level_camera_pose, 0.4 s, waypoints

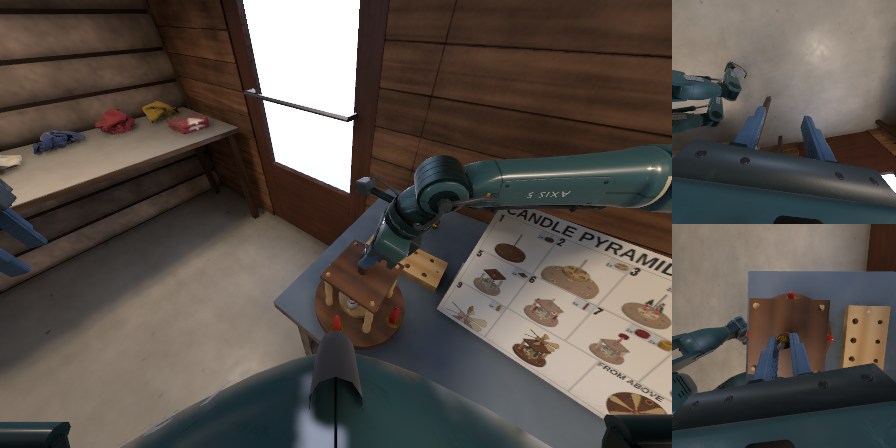R 62 358 279, -36 92 14, 38 1 93, 17. L -469 263 215, 1 100 0, -45 0 89, 51. Base. Head 0 43. Camera 548, 0 69 73, 100 0 0
R516590320464592514538501593017 L383566304501600500455500589051 B500500500 E500500

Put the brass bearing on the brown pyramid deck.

R516589320464592514538501593030
